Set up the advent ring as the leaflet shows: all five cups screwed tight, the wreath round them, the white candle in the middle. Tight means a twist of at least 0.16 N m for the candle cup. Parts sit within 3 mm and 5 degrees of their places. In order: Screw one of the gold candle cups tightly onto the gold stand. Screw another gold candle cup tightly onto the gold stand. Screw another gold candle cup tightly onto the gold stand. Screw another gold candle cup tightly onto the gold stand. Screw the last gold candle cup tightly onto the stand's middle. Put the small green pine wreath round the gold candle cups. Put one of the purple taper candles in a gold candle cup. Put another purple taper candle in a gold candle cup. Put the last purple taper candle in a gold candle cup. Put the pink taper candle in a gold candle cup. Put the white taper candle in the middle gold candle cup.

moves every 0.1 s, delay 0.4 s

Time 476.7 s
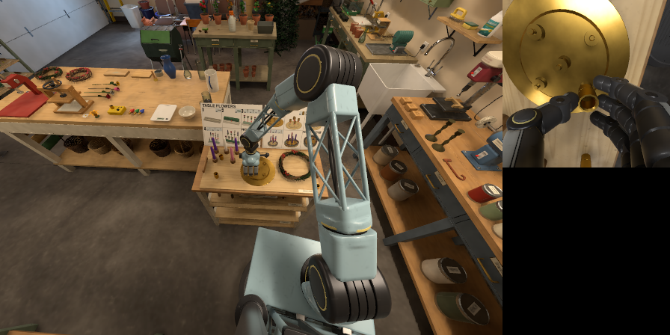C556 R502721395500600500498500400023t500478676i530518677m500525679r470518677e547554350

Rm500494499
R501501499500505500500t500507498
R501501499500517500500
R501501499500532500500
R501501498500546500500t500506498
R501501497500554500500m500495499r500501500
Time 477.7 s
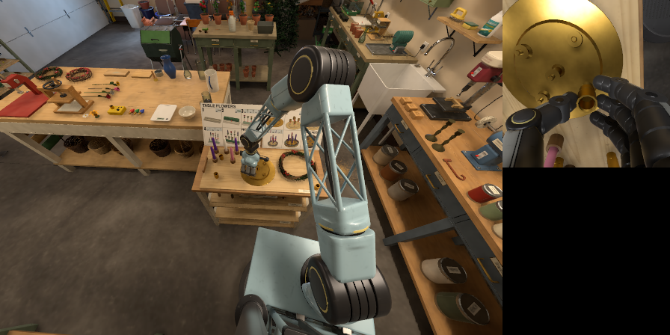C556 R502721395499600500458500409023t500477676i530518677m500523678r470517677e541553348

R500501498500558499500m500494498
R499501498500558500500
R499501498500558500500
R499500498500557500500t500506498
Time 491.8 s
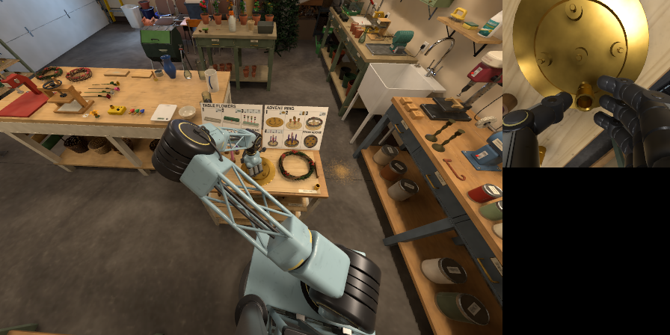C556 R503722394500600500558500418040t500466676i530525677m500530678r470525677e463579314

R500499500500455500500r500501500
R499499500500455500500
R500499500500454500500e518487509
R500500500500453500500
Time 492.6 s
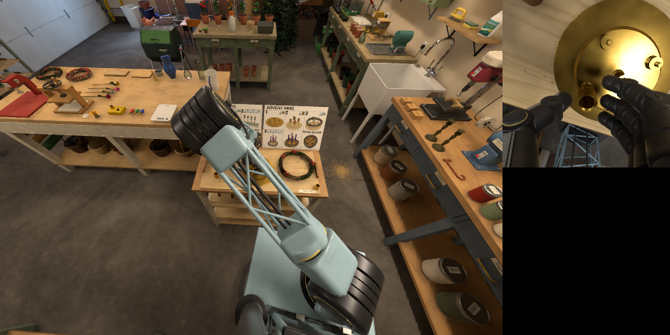C556 R503721394500600500594500535041t500467676i530530678m500531678r470530678e478565322

R500500500499448500500e525489512
R501500500500447501500
R500499500500446501500e526490512
R501499500500445500500
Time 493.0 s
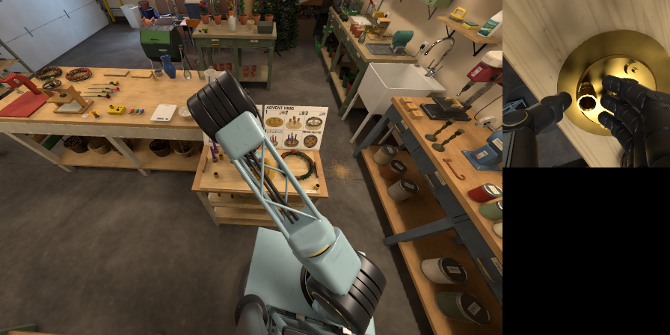C556 R503721394501600500547499588041t500467676i530530678m500531678r470530678e487559327

R500500499500445500500
R501500500500445500500
R501499500500445500500
R500500500500445500500e525496511
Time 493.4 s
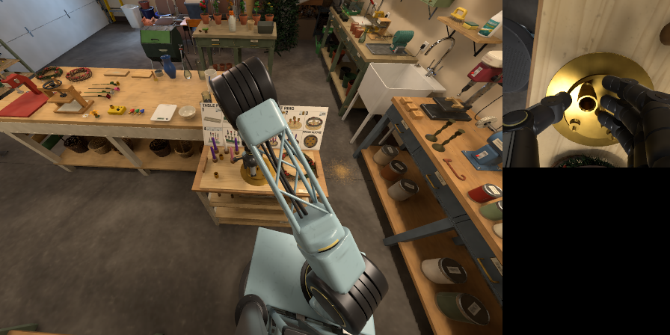C556 R503721394500600500471500596041t500467676i530530678m500531678r470530678e498555332

R500500500499446500500
R500500500499446500500
R501499500500446500500
R500499500500445501500e525499509
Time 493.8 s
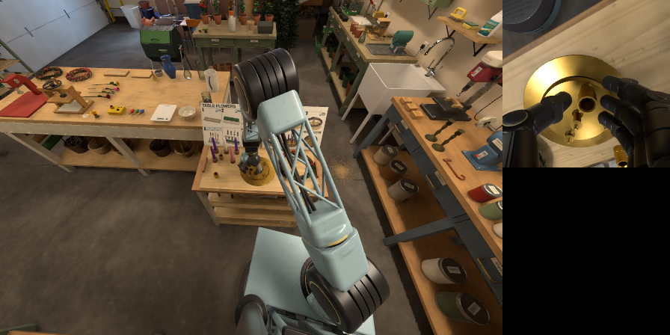C556 R503722394500600501411500546041t500467676i530530678m500531678r470530678e510552337

R500499500500445501500
R500500500500445500500
R500500500500446500500
R500500499500446500500
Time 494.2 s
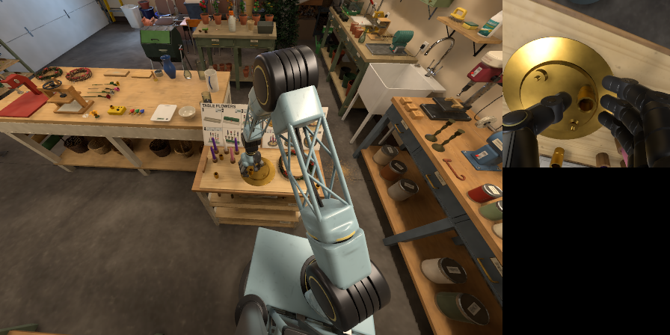C556 R503722394500600500405501469041t500467676i530530678m500531678r470530678e520551341

R500500500500446500500
R500500500500445500500e527505510
R500500500500457501500
R500500500500479501500
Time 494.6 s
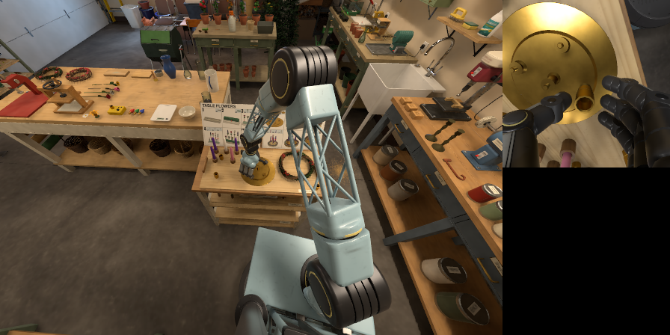C556 R503721394500600500456500410041t500467676i530530678m500531678r470530678e531551345

R501500500500495500500
hold
hold
Rt500503500i500497500m500497500r500497500
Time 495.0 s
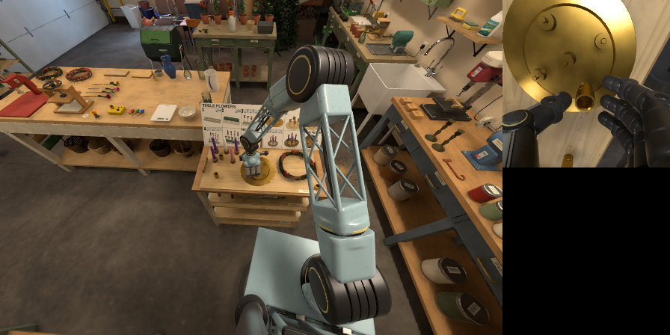C556 R503722394500600500523500403041t500467676i530530678m500531678r470530678e542553348

R500500500t500507500i500493500m500493500r500494500
Rt500510500i500490500m500490500r500491500
Rt500511500i500490500m500489500r500490500
Rt500506498i500497499m500497499r500497499
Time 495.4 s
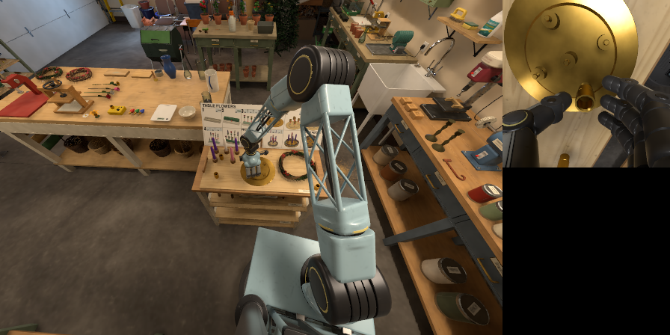C556 R503722394500600500524500403041t500467676i530530678m500531678r470530678e542553349

Rt500513495i500495498m500495498r500495498
Rt500521490i500492496m500490495r500492496
Rt500522490i500491497m500488496r500491497
R501499498500509500500t500523491i500492498m500486496r500492498
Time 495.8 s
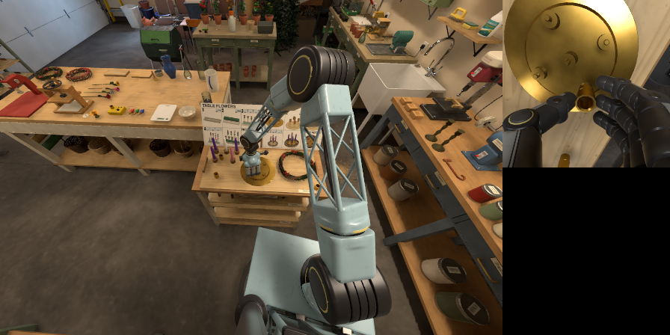C556 R502722395500600500524500403025t500475676i530520678m500522678r470521678e542554349

R501499497500525500500i500495499m500485495e486496494
R501499497500540500500m500484495
R501499497500550500500
R501499497500554500500t500520492e473495490
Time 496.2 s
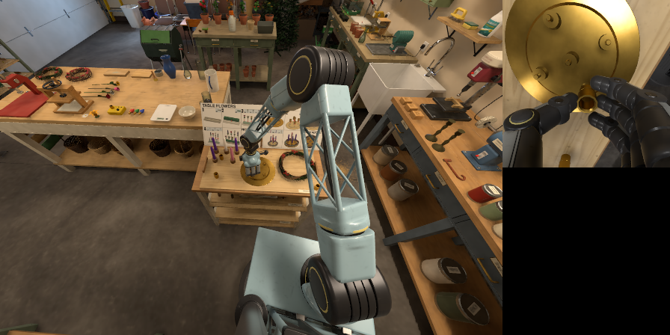C556 R502722395500600500523500403022t500478674i530513675m500523677r470513674e542554349

R501499497500556500500t500518493i500501501m500485496r500501501
R501499496500556500500t500517493
R500499496500556500500t500516494i500502501m500485496e471498488
R500499496499556500500t500515494m500486496r500501500e469499487
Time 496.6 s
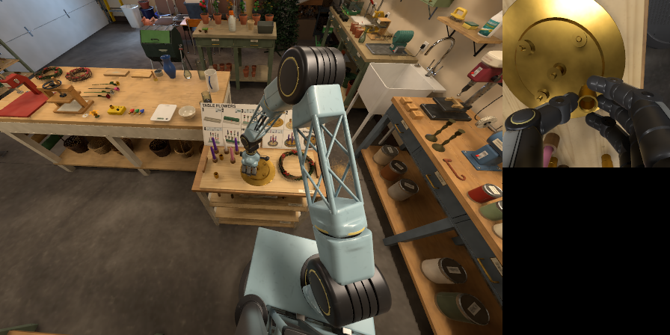C556 R503722395500600500465500406022t500479675i530509674m500524678r470510674e536552346

R499499497499556499500t500514495e470500488
R499499497500556499500t500513495i500502501r500502501
R499499497500556499500i500502500m500487496
R498499497500556500500t500514495i500500501m500485496r500500501e470503487
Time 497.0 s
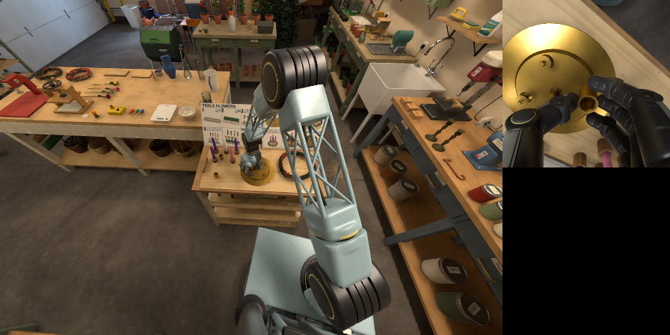C556 R503722395499600500408500460022t500479675i530510675m500524678r470511675e525551342

R498499498500556500500i500499500
R498499498500556500500
R498500498500556500500
R498500498500556499500t500511496i500501500m500485496r500501500
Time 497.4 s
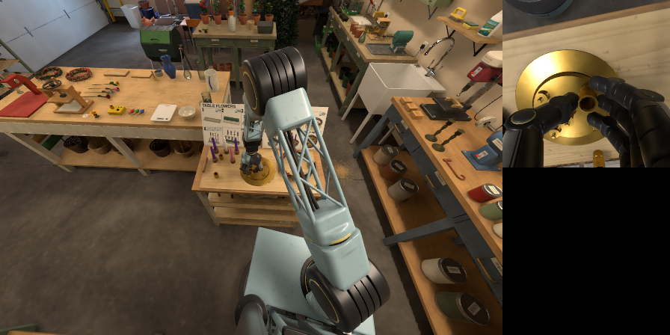C556 R503722395500600500404500529022t500479675i530512675m500524678r470513675e514552339

R498500499500555499500t500510496e467510485
R498500500500555500500t500509497m500487496r500502500
R499500500500554500500i500501500m500486495e470512486
R499500500500553500500t500508497
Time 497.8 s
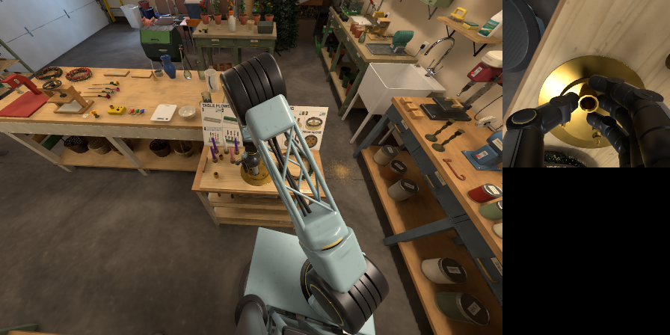C556 R503722394499600500454500589022t500479675i530511675m500525679r470512676e503553334

R499500500500552500500t500509497m500486496
R500500500500551500500t500510497r500499500e475514488
R500500500500549500500
R500500500500548500500
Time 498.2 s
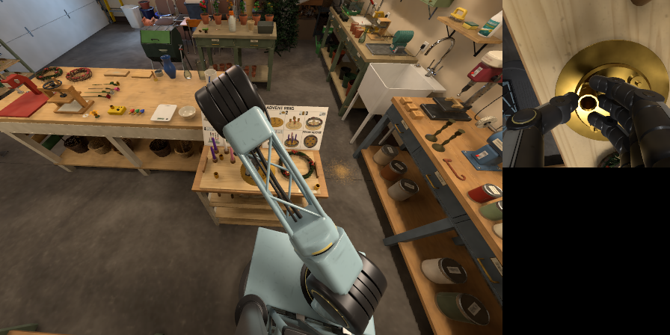C556 R503722394500600500539500592023t500479675i530512676m500525679r470514676e491557329

R501500500500547500500e479515490
R502500500500546500500
R502501500500546500500e478518489
R502501500500546500500t500509497i500500501r500501501e477521488
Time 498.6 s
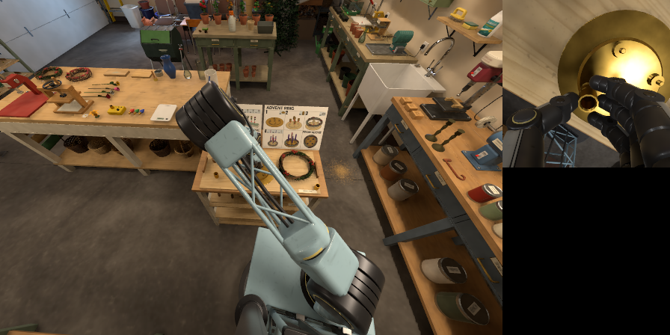C556 R503722394500600500591500542023t500479676i530513676m500525679r470513676e481563324

R502500499500546500500
R502501499500545500500t500509497i500501501e485516492
R502501499500544500500t500508497m500488496r500501500
R502501499499544500500m500490497e487515493
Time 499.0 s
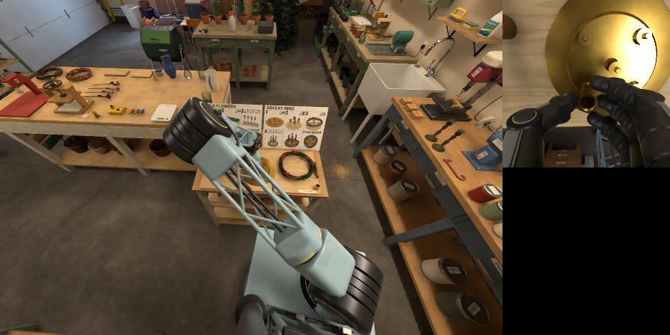C556 R502722394500600500597501476023t500478676i530513676m500524679r470513676e473569320

R502501499499544500500t500508497i500501500m500489497
R502501499500544499500
R501501499500544499500t500509497e489514493
R502501499500543500500t500510497e485521491
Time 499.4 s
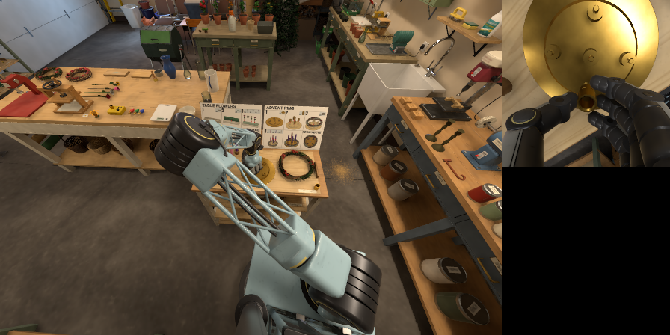C556 R502722395500600501569501428023t500477676i530513677m500523679r470514677e466576316

R502501499500533500500i500499500r500499500
R501501498500516500500
Rm500489496
R501500499499500500500
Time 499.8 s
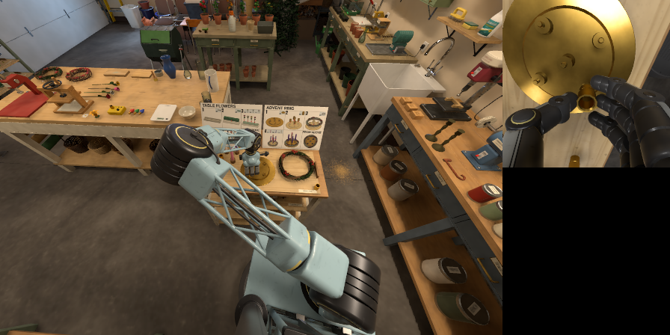C556 R502721395500600500504500400023t500477676i530514677m500523679r470515676e461581313

hold
hold
hold
R501501498t500505499m500495499
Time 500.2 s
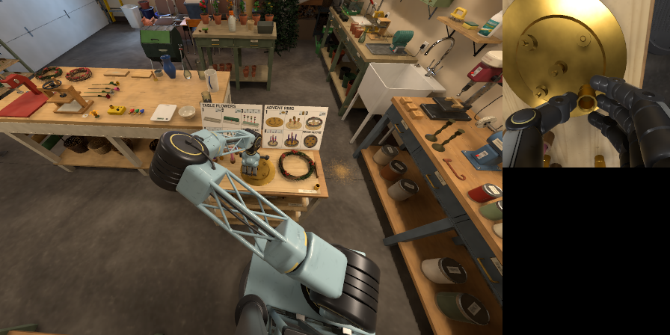C556 R502721395500600501482501402023t500477676i530513677m500523679r470514676e458585311

R501501497500499500500t500500499m500499500
Rt500499500i500501500m500501500r500501500
R500501498500496500500
R501501498500482500500t500500499i500502500m500502500r500502500e502498502
R501501498500467500500t500500499i500502500m500502500r500502500
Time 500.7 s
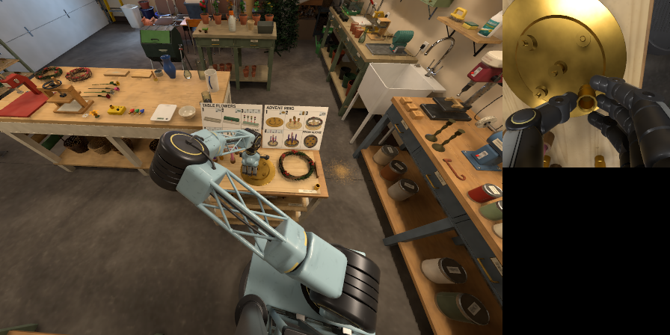C556 R503721395500600500482500402023t500477676i530513677m500523679r470514676e458585311

R501500499500459500500t500496499i500506500m500505499r500506500e507490505
R500500499499456500500t500493500i500513501m500507500r500512501
R500500499499455500500t500491499i500514501r500513501e509489506
R500499500500456500500t500493500m500503500r500510501
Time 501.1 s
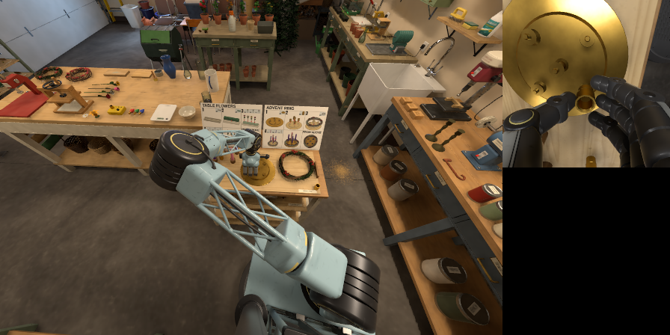C556 R503722394500600500498500400027t500474676i530514677m500524679r470515676e458585311

R501500500500456500500t500498500e520477512
R501500500500456500500t500501500e536464521
R501499501500454500500t500502500
R500498501500453501500t500502500
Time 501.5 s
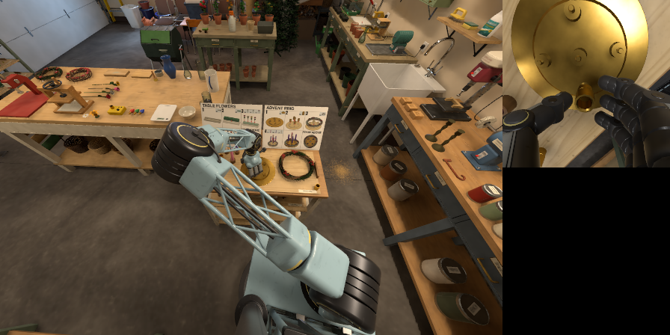C556 R503722394500600500550500414039t500468676i530525677m500530679r470525677e462581314

R498499499500453500500
R500500500500453500500
R501500500500453500500
R501499500500452501500e521487511
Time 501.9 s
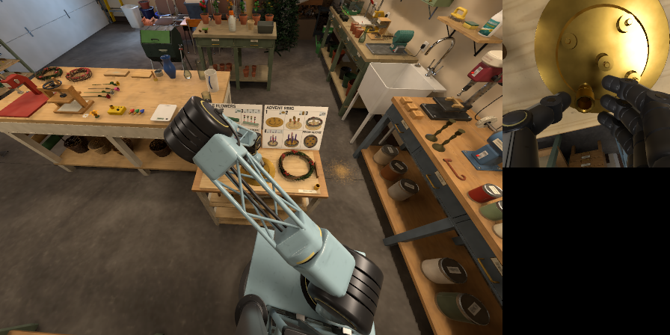C556 R503722394500600500595500470041t500466676i530530678m500531678r470530678e472569320

R500499500500450500500
R501500500500449500500
R501500500500449500500
R501499500500448500500
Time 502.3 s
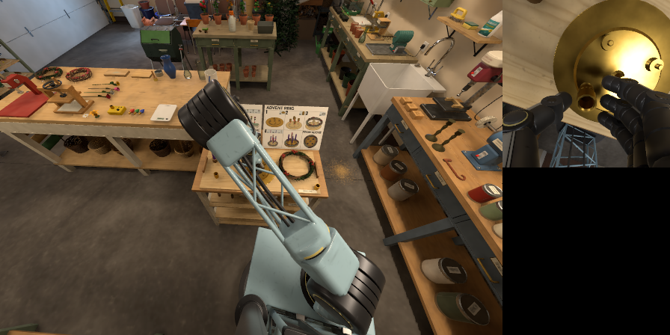C556 R503722394500600500596500529040t500467676i530530678m500531678r470530678e482563325

R500500499499446500500e525491512
R500499500499445500500
R500500500500444500500
R501500500500444501500
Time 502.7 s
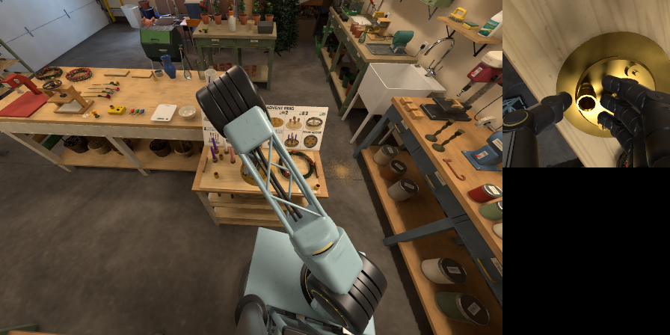C556 R503722394500600500551500586040t500467676i530530678m500531678r470530678e492558329

R501499500500454501500e522496509
R500499501500476500500
R499500499
hold
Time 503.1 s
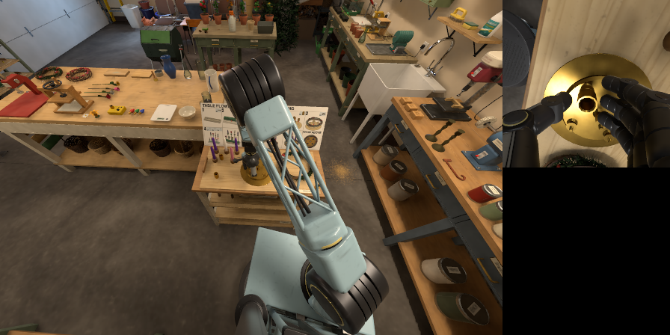C556 R503722394501600500474500597040t500467676i530530678m500531678r470530678e503554334

hold
hold
Rt500501500m500498499
R500500500t500505500i500496500m500494499r500496500
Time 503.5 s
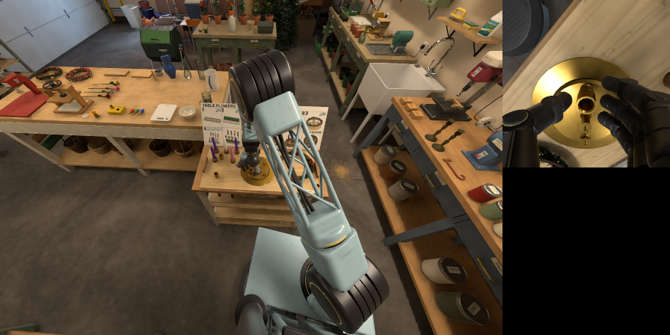C556 R503722395500600500437500578040t500467676i530530678m500531678r470530678e508552336

Rt500508500i500493500m500491500r500493500
Rt500511500i500490500m500489500r500490500
Rt500512500i500489500m500489500r500489500
Rt500501499i500501500m500500499r500501500
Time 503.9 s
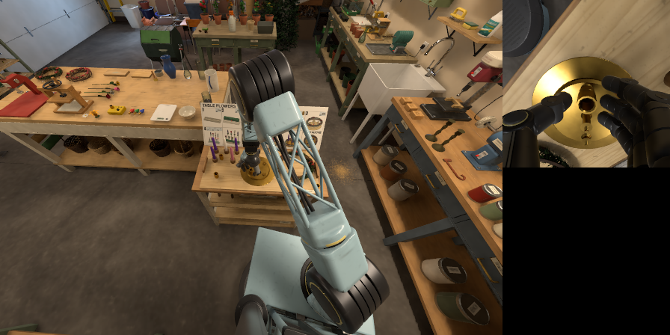C556 R503722395500600500437500578039t500468676i530530678m500530678r470530678e508553336

Rt500507497i500499499m500496498r500500499
Rt500516492i500496497m500490495r500496497
R500500500500501500500t500522490i500491496m500486495r500491496
R500499500500512500500
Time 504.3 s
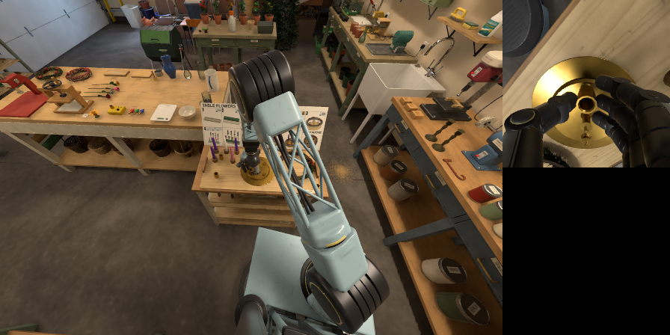C556 R503722395500600500438500578023t500476676i530519678m500523679r470519678e508553336

R500498500500526500500t500521491i500493498m500483495r500493498
R499498500500541500500t500520492m500482495r500496500
R499498500500550500500i500497500m500481494
R499498501500555500500i500498500m500479494r500498500
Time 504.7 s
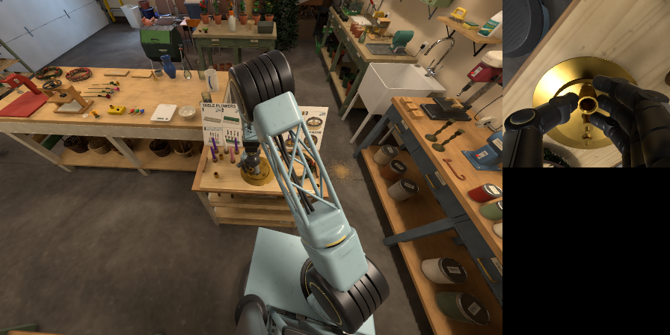C556 R503722394500600500439500579022t500479674i530515675m500524678r470515675e508553336

R499498501500556500500t500520491i500498500
R499499501500555500500m500478493r500498499
R500499501500553500500e471512487
R500499501500552500500
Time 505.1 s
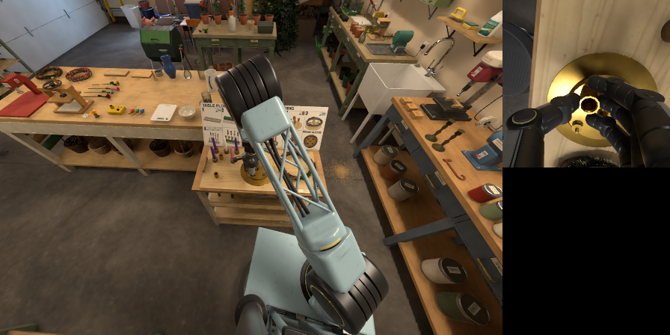C556 R503722394500600500495500600021t500481674i530510674m500525678r470510674e501554333

R501499501500551500500
R501499501499550500500
R502499501499548500500e477515489
R502499501500547500500
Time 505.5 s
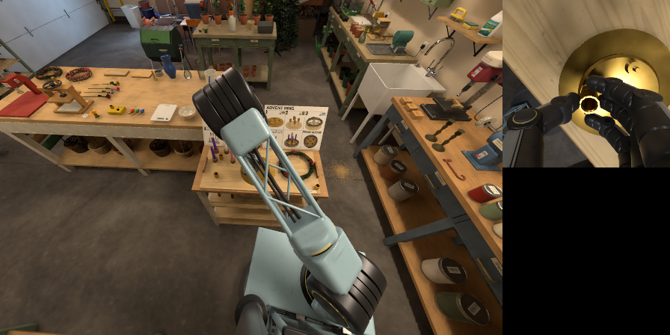C556 R502722394500600500560500580021t500481674i530508673m500526679r470509673e490558328

R502499500500547500500
R502499500500546500500e482514491
R502500500500542500500t500520491i500499500m500476492
R502499501500537500500
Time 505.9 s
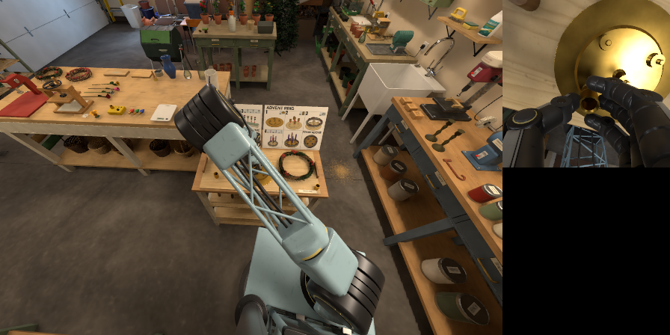C556 R502722394500600500599500512021t500481674i530508673m500526679r470509673e480564323

R504499503500531500500
R505499502501525500500e492508496
R504499501501515500500
R503499500500506500500
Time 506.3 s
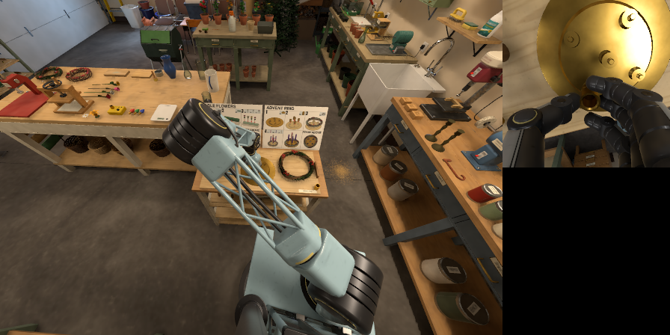C556 R502722395500600500588500452021t500481674i530508673m500526679r470509673e473570320

hold
hold
R503499500t500516494m500481494r500499500
Rt500506498m500492498
